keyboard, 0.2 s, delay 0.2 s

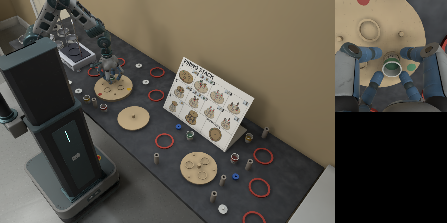R -323 1096 1260, 1 100 2, 8 -2 100, 54, tips 0 -36 157, 36 0 157, 0 36 158, -36 0 158. Base. Camera 1907, 0 74 67, 100 0 0

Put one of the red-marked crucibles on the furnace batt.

> d3 r21 s2 x1
